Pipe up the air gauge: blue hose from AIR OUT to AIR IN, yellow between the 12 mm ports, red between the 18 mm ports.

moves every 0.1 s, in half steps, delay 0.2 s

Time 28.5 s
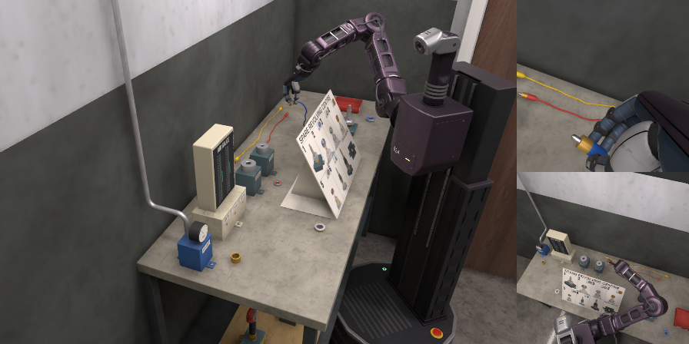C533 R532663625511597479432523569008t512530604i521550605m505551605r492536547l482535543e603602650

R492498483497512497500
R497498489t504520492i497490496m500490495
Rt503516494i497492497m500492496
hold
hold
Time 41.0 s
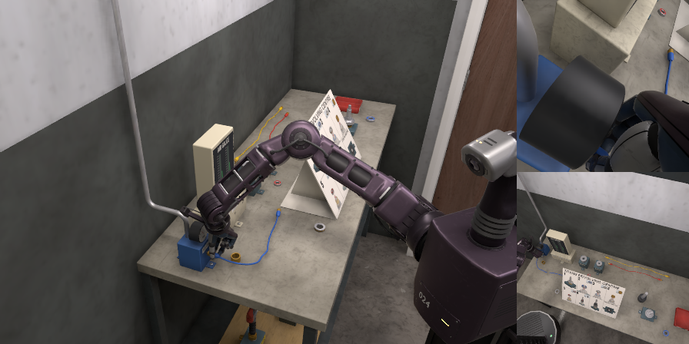C533 R467707468477594476544532584007t511529604i521548605m505549604r492536547l482535543e522621471

R489498501498508499500m495483490
R487498501498508499500
R487498501498506499500
R487498503500506500500t511533482i498486494m497484491
R484498504
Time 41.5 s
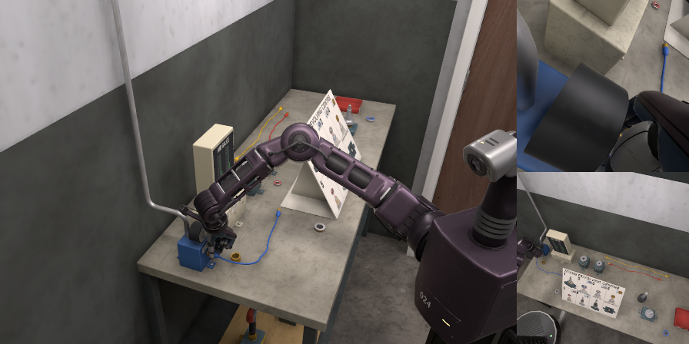C533 R466706468477594476550532580007t510529604i519548605m507549604r492536547l482535543e521622471

R482498503499502502500
R482498503m496483490
hold
Rt508532483i498484493m497486494
hold
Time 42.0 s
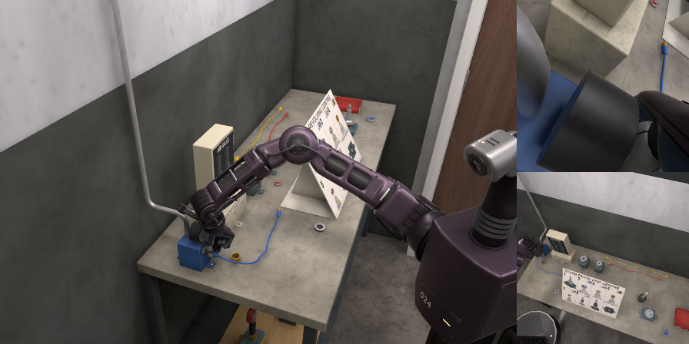C533 R465706469478594476552533579007t509529604i519549605m507550604r492536547l482535543e520624470

hold
Rm496484492
R499500498500500500500
hold
hold
hold
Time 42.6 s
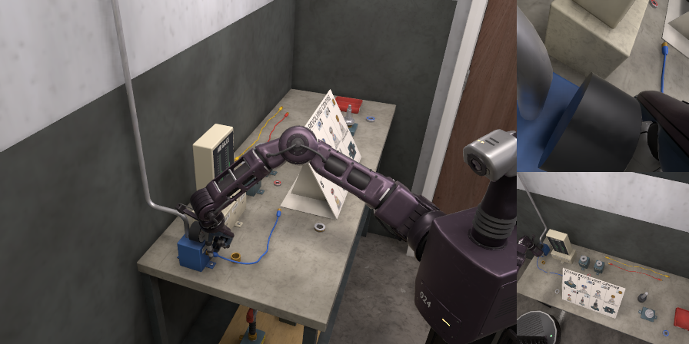C533 R465707469478594476553532579006t507530603i519549605m509551605r492536547l482535543e520624470

R501500498500500500500t512531483m495484491
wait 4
R501498498
hold
hold
hold
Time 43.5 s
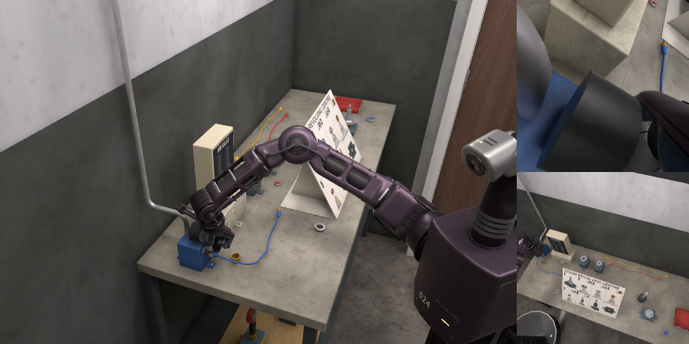C533 R465707469478595476553532578006t508530603i519548605m509550604r492536547l482535543e520624470

Rt508520492i499490496m496489494
Rt501504499i500498499m499498499
Rt500498500i500502500m501501500
R502500499t500496500i500504500m502503500
Rt502492500i500508500m501507500r500500501l500500501
Rt504490500i500509500m499508500r500498503l500499503
Rt504493500i500506500m497505500r500499505
Rt503497500m498501500r500499503l501499505
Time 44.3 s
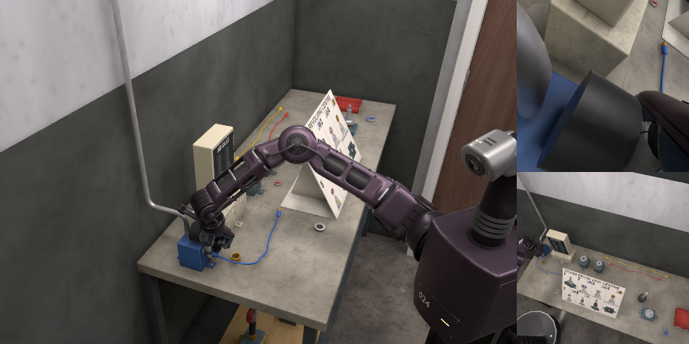C533 R465707469478595476553532579019t508524604i520554605m509556605r492536548l482535544e520624470

Rm497499500r500500502
Rt501501501r500500502l501499503
R506490500
R520468501501502502500r500500502l500500501
R545456504503510503500
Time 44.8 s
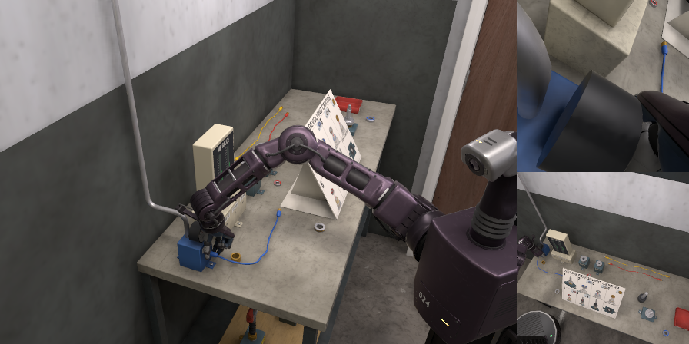C533 R465707469478595476553532579027t512519604i520558605m505559605r492534553l482533549e520624470

R578464505504524499500r500500502
R604478506505534495500
R612486506506538493500
R614488506506540491500
R612490506506540491500
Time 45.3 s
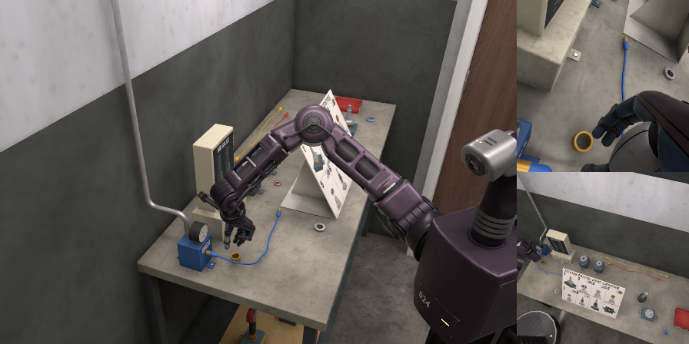C533 R482699471474595483566530569026t512520605i520558605m505559605r492534555l482533550e529614476

R609490505505536491500
R595488503504532493500
R579490501504526493500
R556492501504520495500
R537496500502514494500
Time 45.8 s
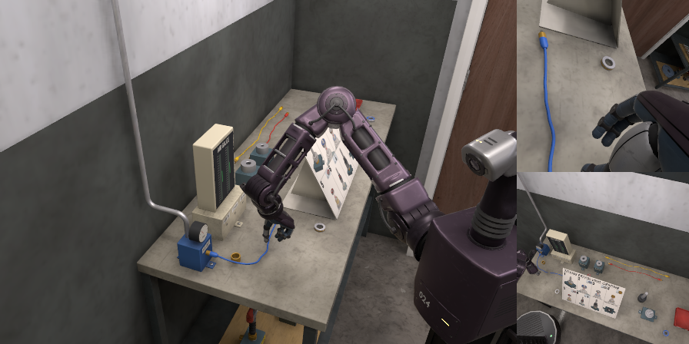C533 R509696473476597495586523546026t512520605i520558605m505559605r492534555l482533550e543605482

R519498499
hold
hold
hold
hold
R501500498
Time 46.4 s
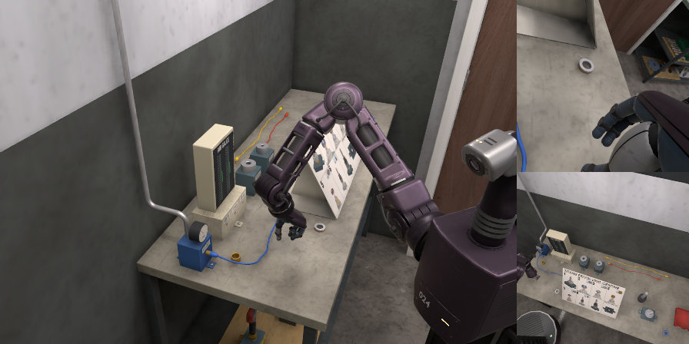C533 R516696473479598498590520539026t512520605i520558605m505559605r492534555l482533550e547603483

R499500498
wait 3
B499498501
B497491505
B492479511
B488466518
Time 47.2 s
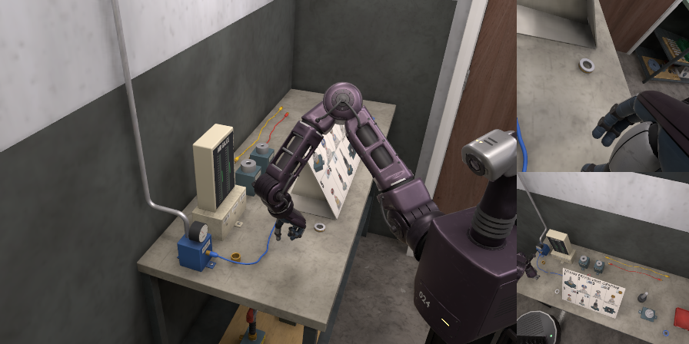C533 R515696473479598498590520539026t512520605i520558605m505559605r492534555l482533550e546603483

B484456523
B482449527
B481447529
B480446530
B482450527
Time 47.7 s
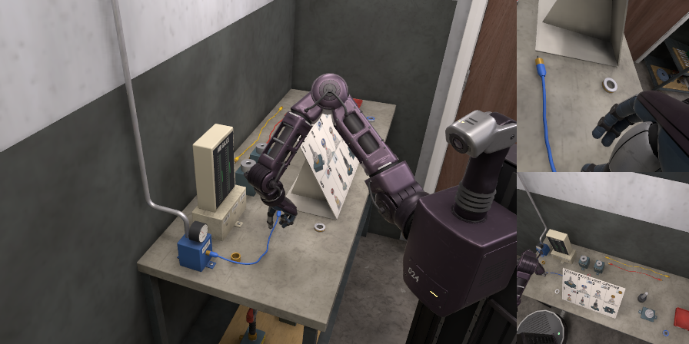C533 R510696488479598496586520546026t512520605i520558605m505559605r492534555l482533550e541603498

B484456523
B487465518
B491477513
B496489506
hold
